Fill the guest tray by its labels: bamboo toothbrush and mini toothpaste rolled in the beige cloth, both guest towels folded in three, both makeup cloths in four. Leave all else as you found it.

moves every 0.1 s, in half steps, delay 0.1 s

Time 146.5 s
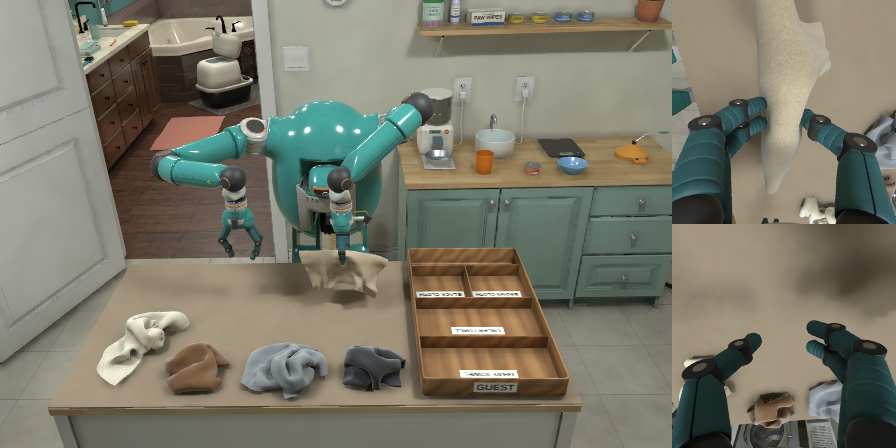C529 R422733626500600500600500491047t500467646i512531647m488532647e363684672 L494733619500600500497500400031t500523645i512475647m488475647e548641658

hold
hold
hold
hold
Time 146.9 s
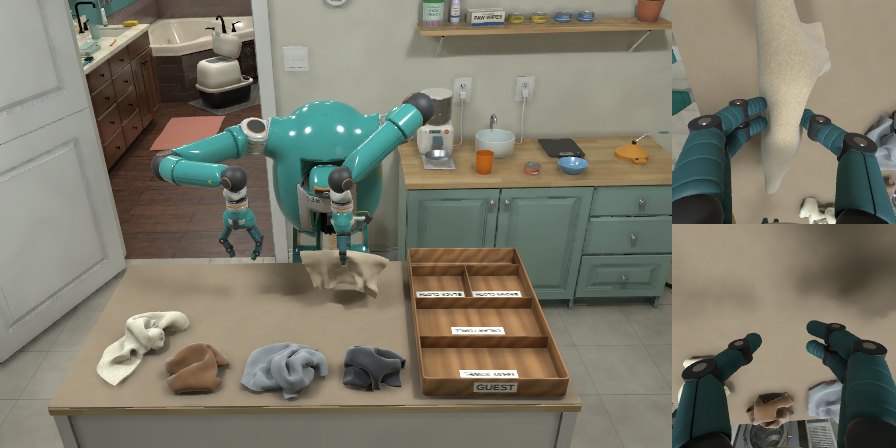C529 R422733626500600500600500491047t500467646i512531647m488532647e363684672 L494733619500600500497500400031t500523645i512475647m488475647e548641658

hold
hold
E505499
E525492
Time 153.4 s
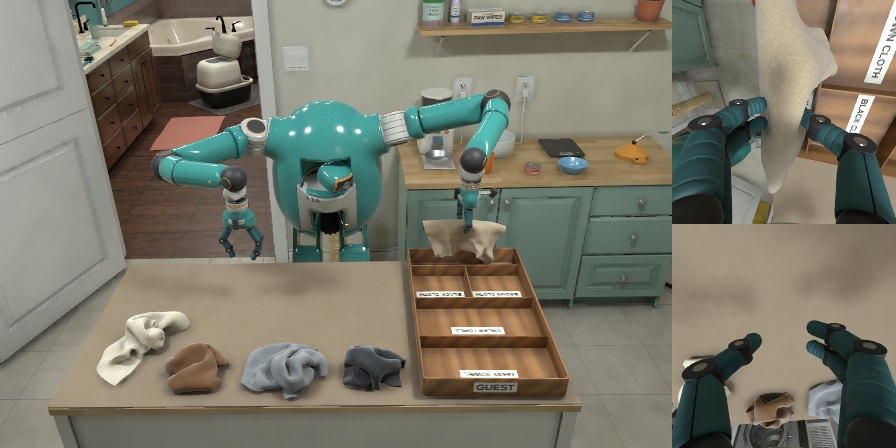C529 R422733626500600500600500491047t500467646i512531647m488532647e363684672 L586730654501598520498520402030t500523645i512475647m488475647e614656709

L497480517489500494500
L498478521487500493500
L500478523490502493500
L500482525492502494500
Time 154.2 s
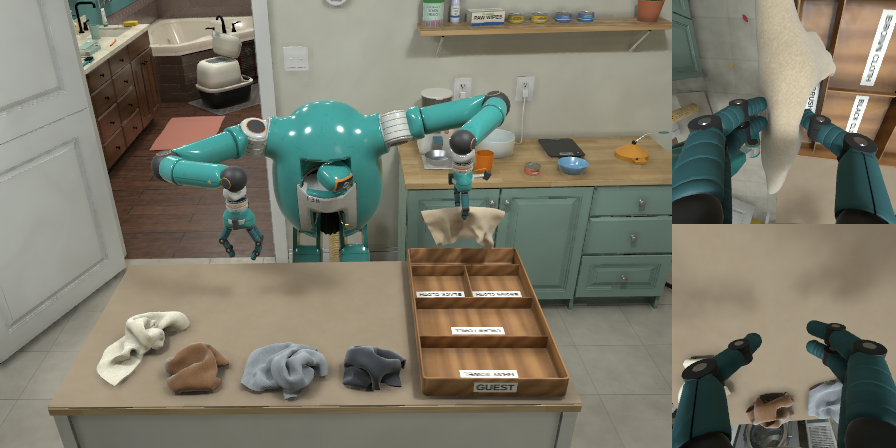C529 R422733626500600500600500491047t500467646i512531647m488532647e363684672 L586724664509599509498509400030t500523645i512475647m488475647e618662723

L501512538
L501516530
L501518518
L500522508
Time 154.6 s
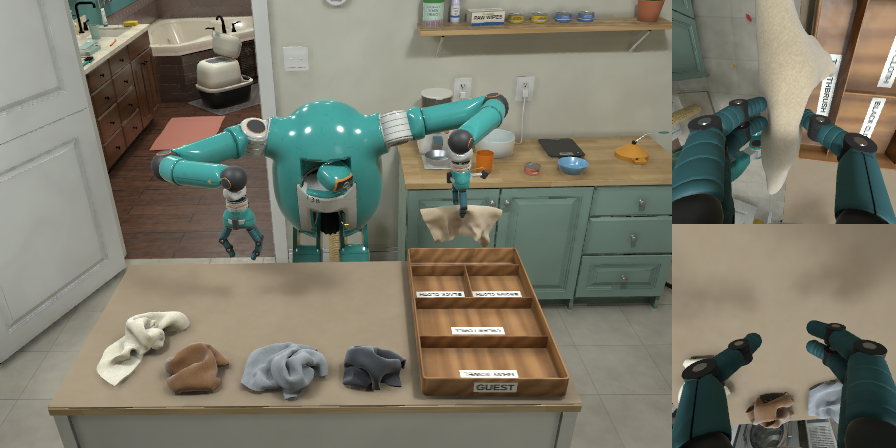C529 R422733626500600500600500491047t500467646i512531647m488532647e363684672 L586727671509599509498509400030t500523645i512475647m488475647e619666730

L500530503
L500536500
L500540500
L500540500
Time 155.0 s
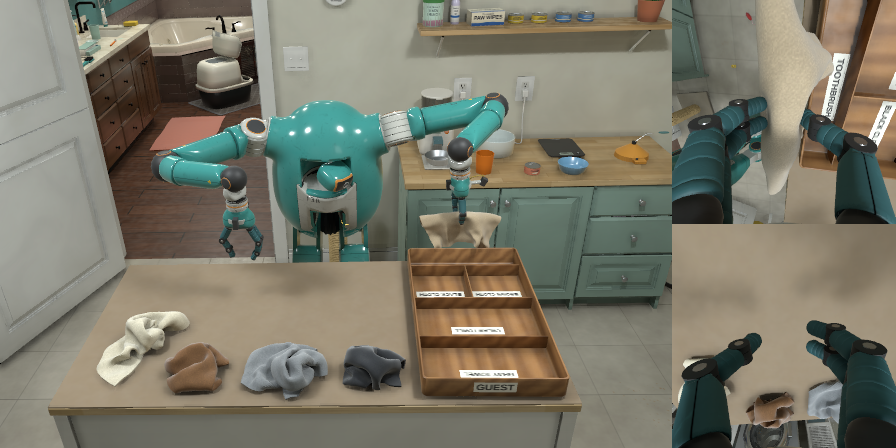C529 R422733626500600500600500491047t500467646i512531647m488532647e363684672 L586734672509599509498509400030t500523645i512475647m488475647e619666730

L500538500
L499532499
L500522494
L500512489
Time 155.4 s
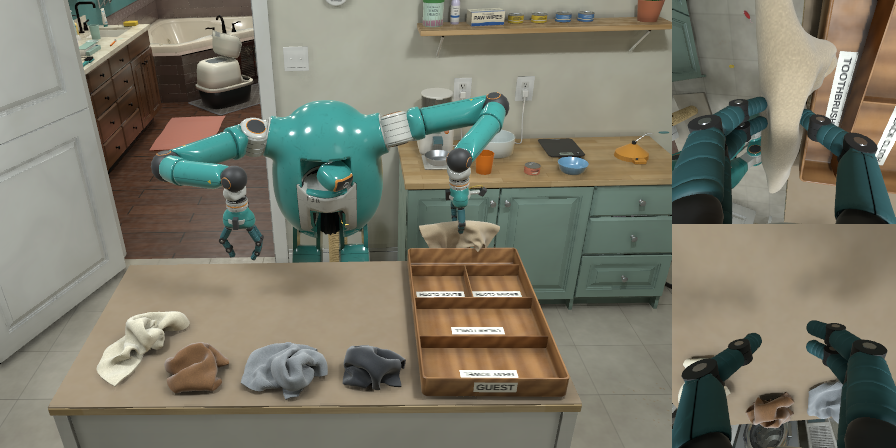C529 R422733626500600500600500491047t500467646i512531647m488532647e363684672 L586742671509599509498509400030t500523645i512475647m488475647e619664727

L500508477
L499506467
L498504460
L498504460
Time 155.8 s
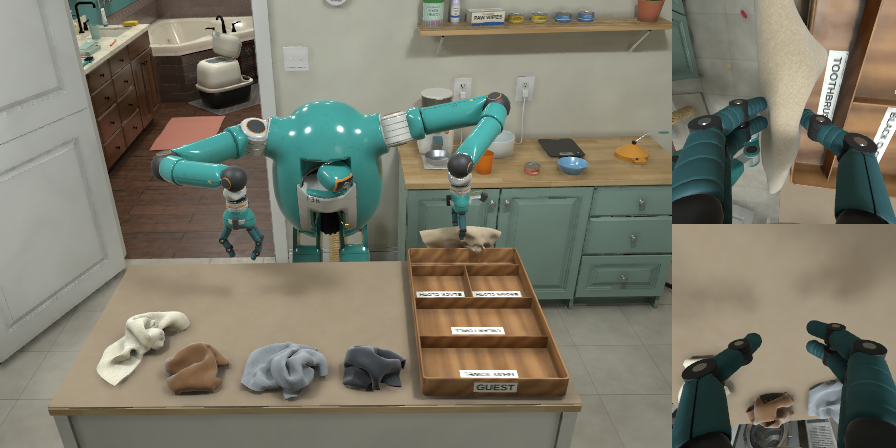C529 R422733626500600500600500491047t500467646i512531647m488532647e363684672 L586744665509599509498509400030t500523645i512475647m488475647e618662720

L499504465
L500504469503500500500
L499504470507500502500
L498504472508500503500
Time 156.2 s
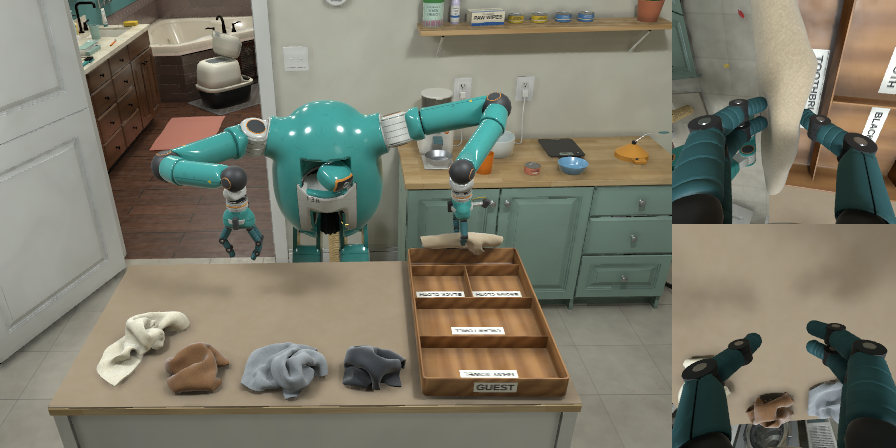C529 R422733626500600500600500491047t500467646i512531647m488532647e363684672 L586745658508599512498512401030t500523645i512475647m488475647e616659711

L499504476508498503500
L500502483507498502500
L500500492
hold
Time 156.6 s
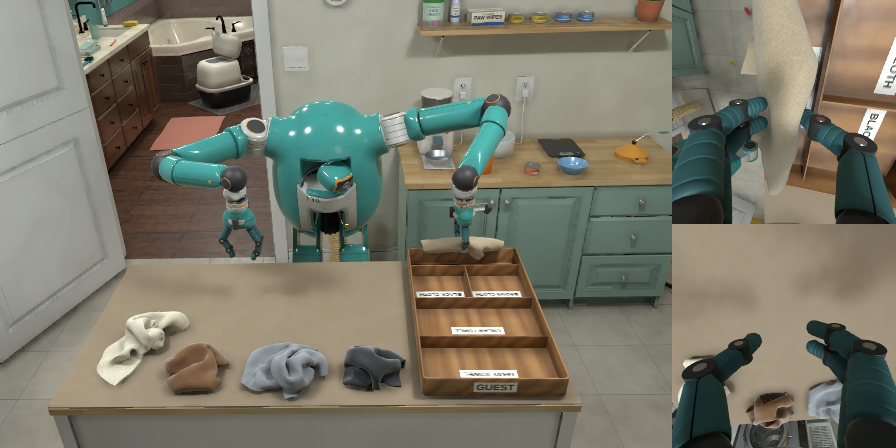C529 R422733626500600500600500491047t500467646i512531647m488532647e363684672 L586746654507598517499517402030t500522645i512475647m488475647e614658704

hold
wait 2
L500502494
L499504487
L500506483
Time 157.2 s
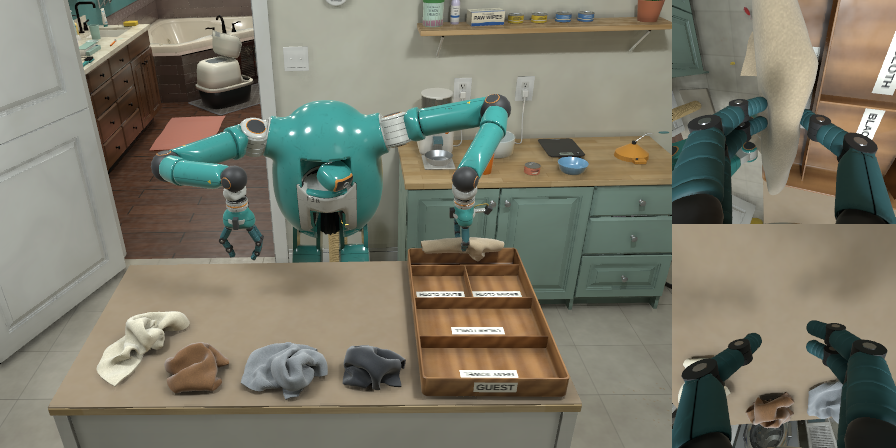C529 R422733626500600500600500491047t500467646i512531647m488532647e363684672 L586746652507598517499517401030t500522645i512475647m488475647e613658703

L500506480
L499506482
L499508484
L500512492
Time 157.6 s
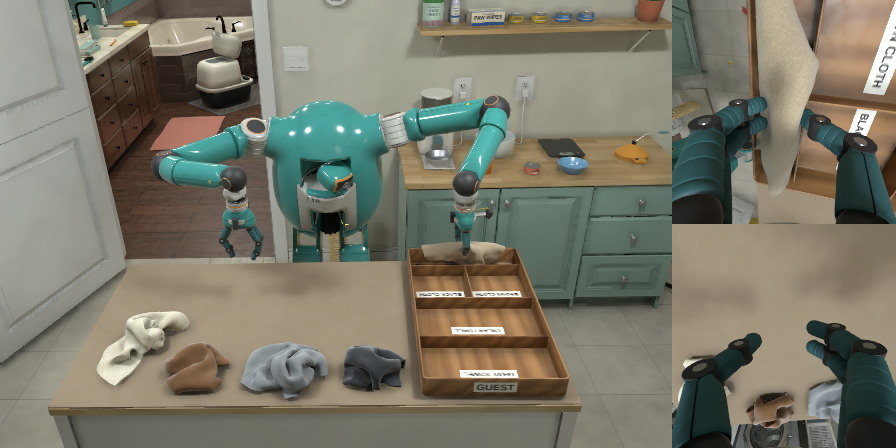C529 R422733626500600500600500491047t500467646i512531647m488532647e363684672 L585748649507598517499517401030t500522645i512475647m488475647e612658699

L501514499
L501518504
L498520507
L498520510
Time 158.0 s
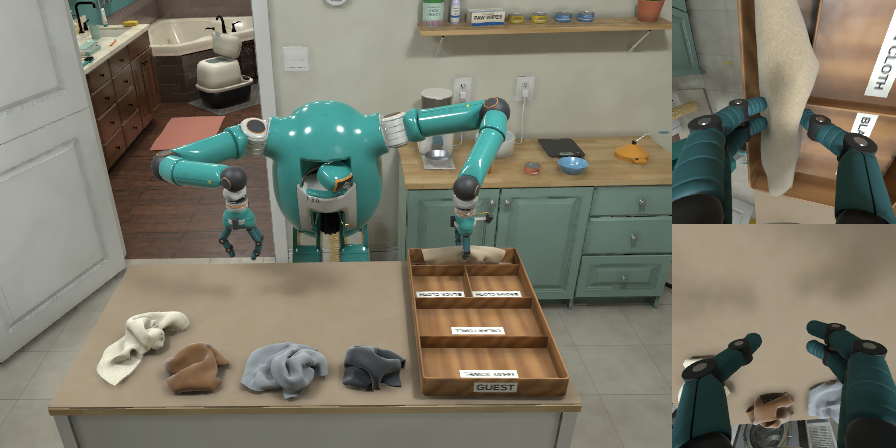C529 R422733626500600500600500491047t500467646i512531647m488532647e363684672 L586752649507598517499517401030t500522645i512475647m488475647e612659698

L500520508
L500518506499500501500
L498516507499500504500
L500512506499500504500
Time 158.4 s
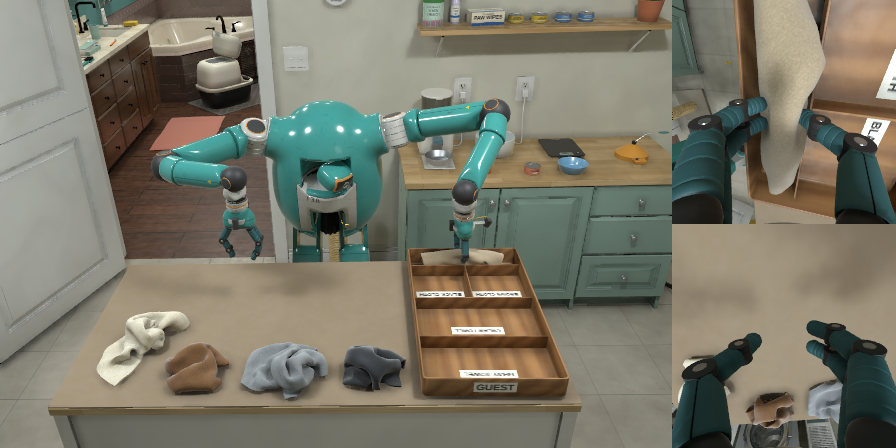C529 R422733626500600500600500491047t500467646i512531647m488532647e363684672 L585755650506598516499517401030t500522645i512475647m488475647e612660698

L501510504499500504500
L500506503
hold
Li500512497
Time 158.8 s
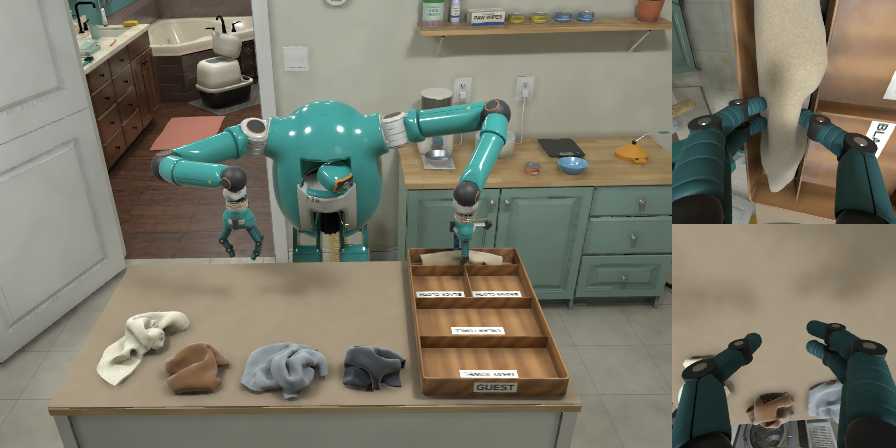C529 R422733626500600500600500491047t500467646i512531647m488532647e363684672 L585757651504599516498516401030t500522645i512475647m488475647e613661699

hold
Lt500489497i500511497m500511497
Lt500491497i500510497m500510497
L500500497i500509497
Lt500494498i500507498m500507498
L500498494t500501500i500502499m500502499
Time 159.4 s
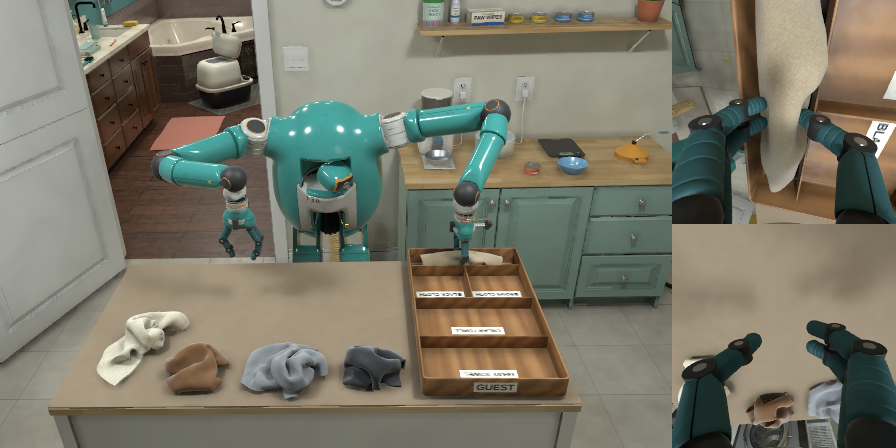C529 R422733626500600500600500491047t500467646i512531647m488532647e363684672 L585757651504599516498516401030t500522645i512475647m488475647e612661699

Lt500505501i500499500m500499500
L500498494t500508501i500498499m500498499
L500498492t500510501i500496499m500496499
Lt500511502i500497500m500497500
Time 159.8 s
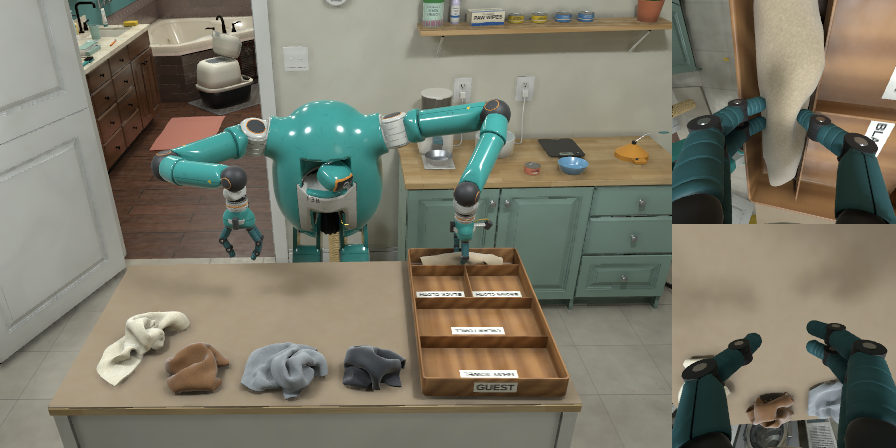C529 R422733626500600500600500491047t500467646i512531647m488532647e363684672 L585757651504599516498516401032t500522644i512474647m488473647e612660698

L499500493t500516502i500496500m500496500
L499500493t500517502
L499498490t500521502i500495500m500495500
Lt500520502i500498500m500498500
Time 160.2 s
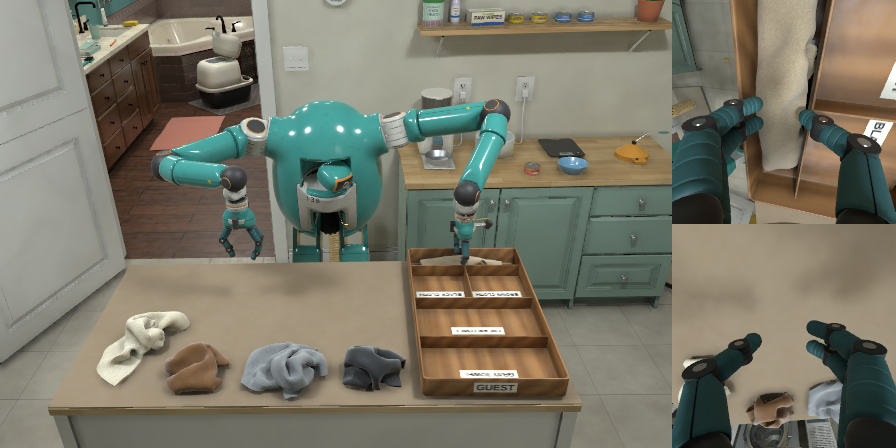C529 R422733626500600500600500491047t500467646i512531647m488532647e363684672 L585756650504599516498516401040t500527644i512470647m488469646e612660698

L499498493t500522501i500494500m500494500
L499496493
L499486490t500524500i500491500m500491500
L500478494t500517499i500494500
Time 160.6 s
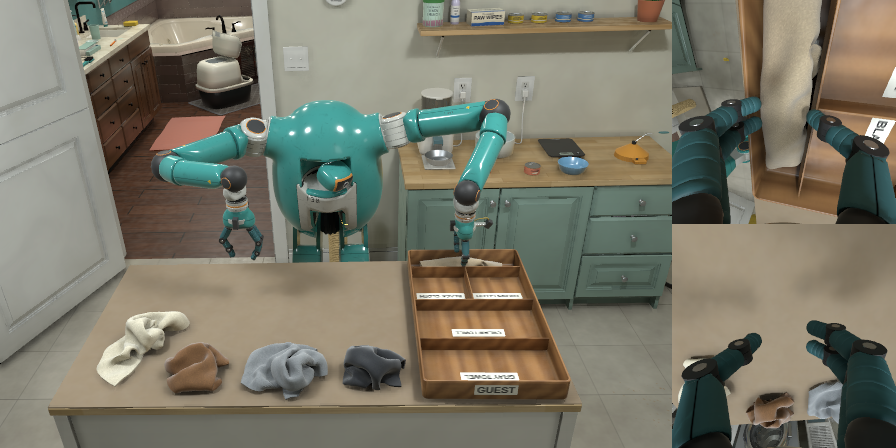C529 R422733626500600500600500491047t500467646i512531647m488532647e363684672 L585755649504599516498516401061t500543645i512466646m488466646e612660698

L499468496t500499500i500497500m500497500
L496462496t500489500
L496462493499502501500t500486501
L493466490496506501500i500501500m500501500
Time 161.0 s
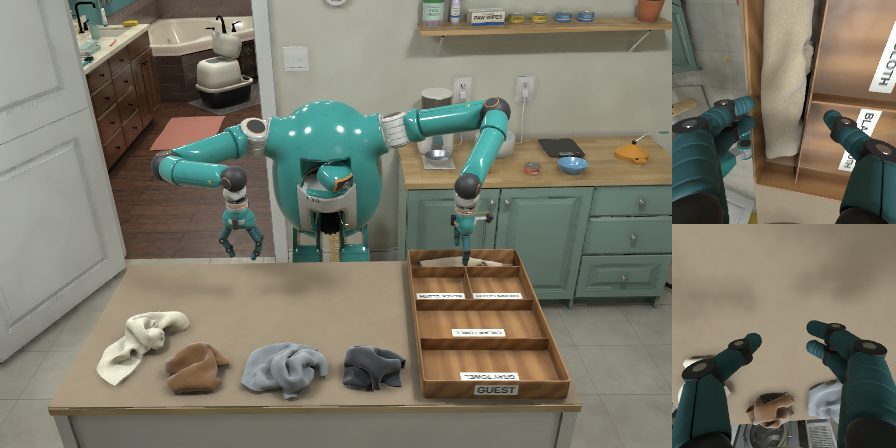C529 R422733626500600500600500491047t500467646i512531647m488532647e363684672 L585747648504599515498515401067t500546645i512462646m488462646e613659700

L493470487494510503500
L492470483491514503500
L492470483491516503500
L490472484490518504500
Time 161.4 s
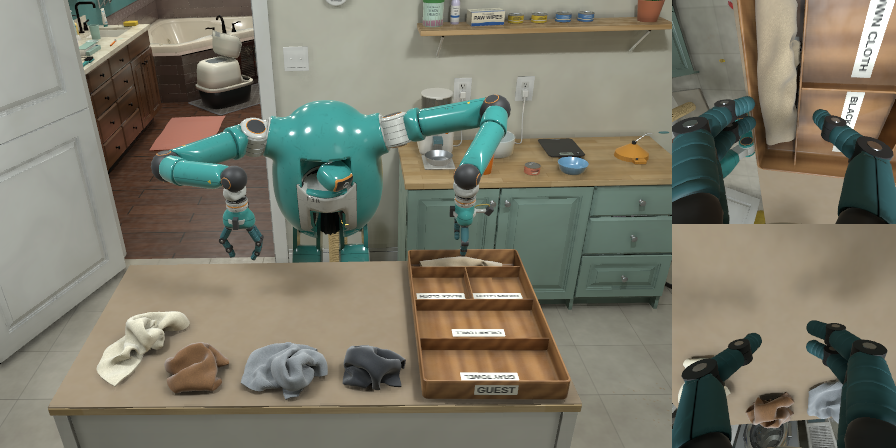C529 R422733626500600500600500491047t500467646i512531647m488532647e363684672 L583741645503599511491511401060t500539646i512462646m488462646e613658702

L492474483490518504500
L493478484490516504500
L493482487491512503500
L494488491494508503500
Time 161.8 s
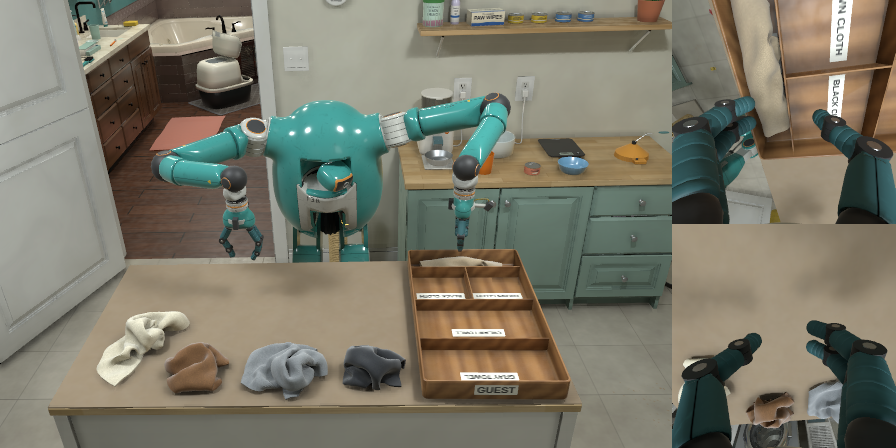C529 R422733626500600500600500491047t500467646i512531647m488532647e363684672 L581735641501600502477502403060t500539646i512462646m488462646e613657704

L497494494496506501500
hold
L499500499500500500500
hold
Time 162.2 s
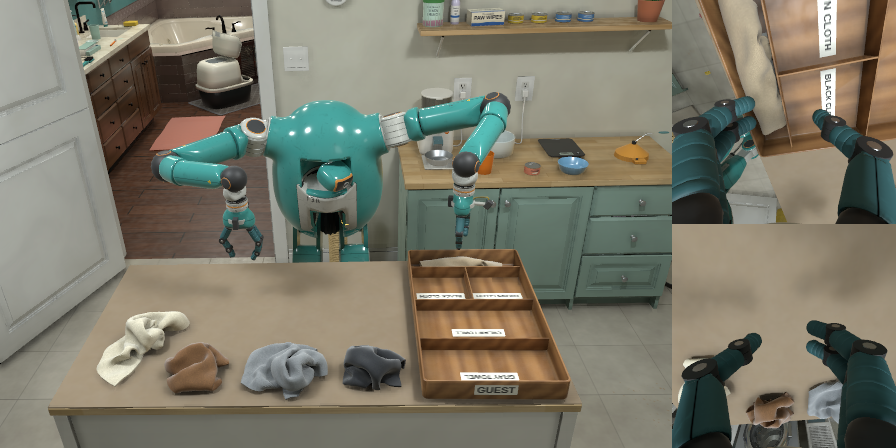C529 R422733626500600500600500491047t500467646i512531647m488532647e363684672 L581734640500600500473500404060t500539646i512462646m488462646e614657705

L500500500 E498500
E482499
E453497
E419495
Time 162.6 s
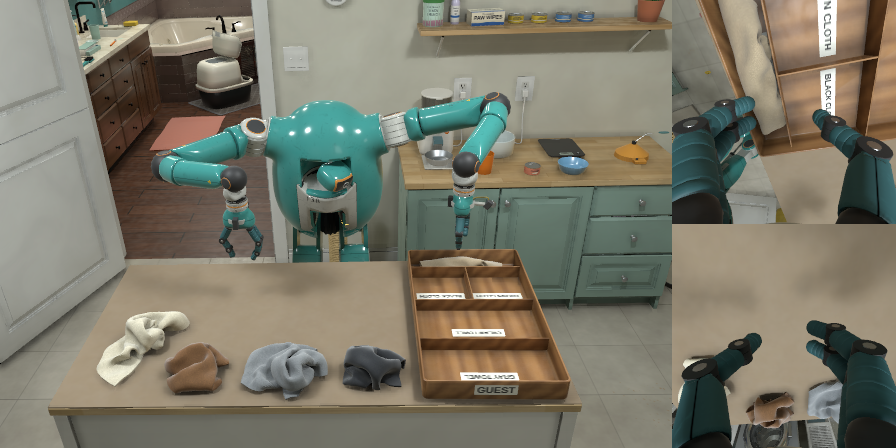C529 R422733626500600500600500491047t500467646i512531647m488532647e363684672 L581734640500600500473500404060t500539646i512462646m488462646e613657705

E391493
E377493
E379493
E399494
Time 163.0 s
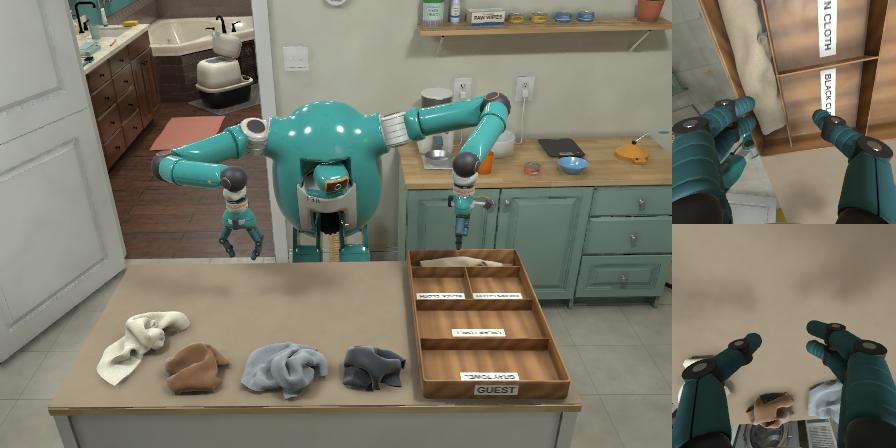C529 R422733626500600500600500491047t500467646i512531647m488532647e363684672 L581734640500600500473500404060t500539646i512462646m488462646e613657705

E433496
hold
hold
hold
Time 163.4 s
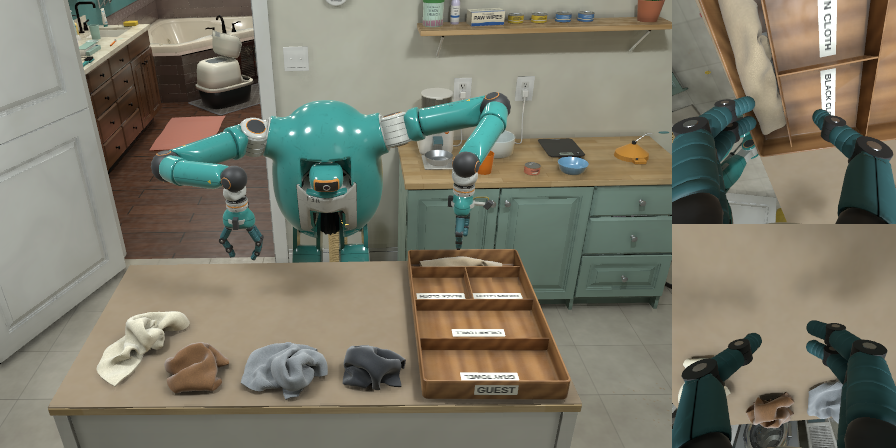C529 R422733626500600500600500491047t500467646i512531647m488532647e363684672 L581734640500600500473500404060t500539646i512462646m488462646e613657705

hold
hold
hold
L488498490498502500500t500499500
L476496480496504500500
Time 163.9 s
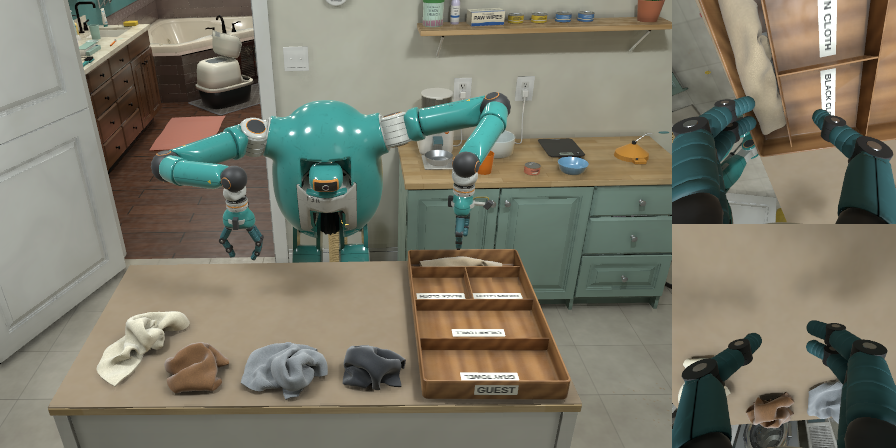C529 R422733626500600500600500491047t500467646i512531647m488532647e363684672 L580734639500600499473499404060t500539646i512462646m488462646e613657704

L470494472492504500500t500496499i500503500m500503500
L466492466490506500500t500497500e484486472
L460492462490506500500t500496499i500503500m500503500
L454490458490506500500t500498500i500503500m500503500
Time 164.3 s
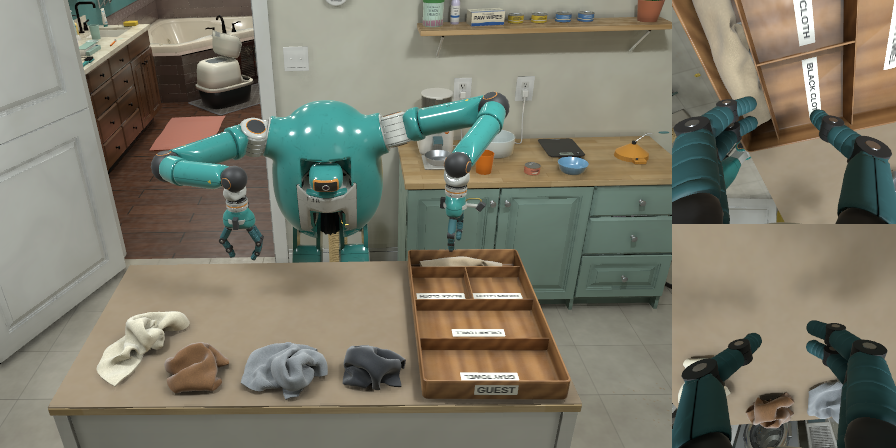C529 R422733626500600500600500491047t500467646i512531647m488532647e363684671 L572732632500600493469493405054t500536645i512465646m488465646e610654697

L452490456488508500500t500496500i500503500m500503500
L450490454488508500500t500499500
L448490454488508500500t500497500i500503500m500502500
L444490452488508502500t500499500i500502500m500502500
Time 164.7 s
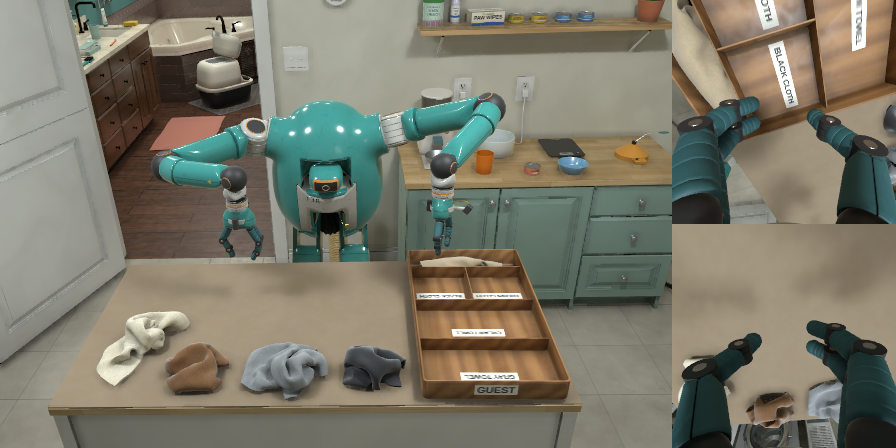C529 R422733626500600500600500491047t500467646i512531647m488532647e363684672 L561730621499599484463485408049t500533645i512467646m488467646e604653688

L444490452488508502500t500497500i500502500m500502500
L444490454488508500500t500500501i500501500m500501500
L448492456490506500500t500501500e466490462
L448494458490504502500e464492462
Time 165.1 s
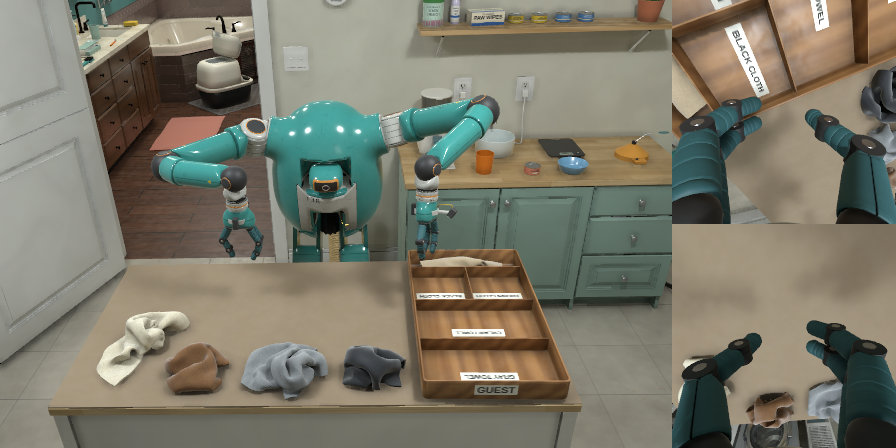C529 R422733626500600500600500491047t500467646i512531647m488532647e363684672 L548728611498597477458478412046t500532646i512469646m488468646e597651679

L448496460492502502500e464494464
L446498462492502502500e462498462
L442494460492502504500e462498464
L438494458492500504500
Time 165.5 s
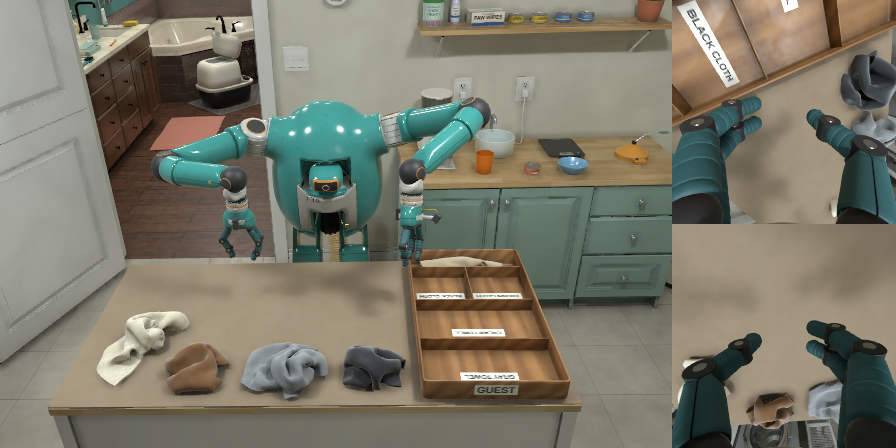C529 R422733626500600500600500491047t500467646i512531647m488532647e363684672 L538727603496596471457473414047t500533645i512469646m488468646e591650673

L436496458494500504500
L434496458492500504500
L434498460492500504500
L434498460494500504500
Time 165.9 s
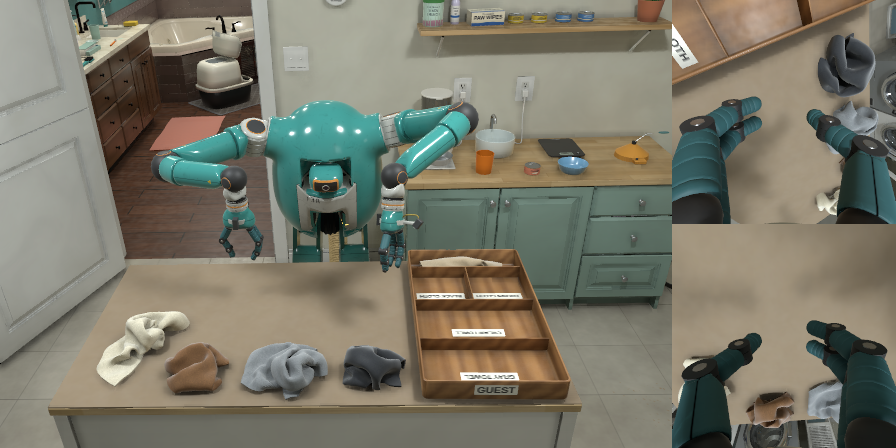C529 R422733626500600500600500491047t500467646i512531647m488532647e363684672 L522726593493594466458466416047t500533645i512469646m488468646e578651663

L438498460494500504500
L440498462494502504500
L444498466494502502500
L448498470494500502500e450502480
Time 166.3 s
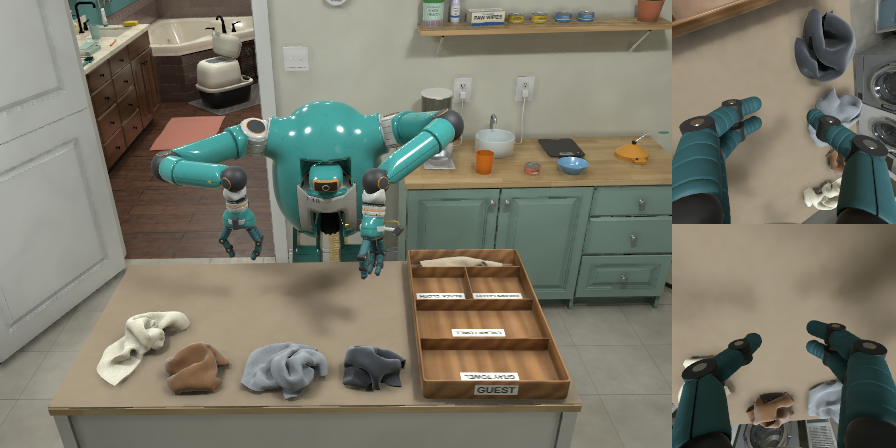C529 R422733626500600500600500491047t500467646i512531647m488532647e363684672 L508725584490592463459462417047t500533645i512469646m488468646e567654656

L452498472
L458498476496500502500
L468498482496500502500
L476498486496500502500
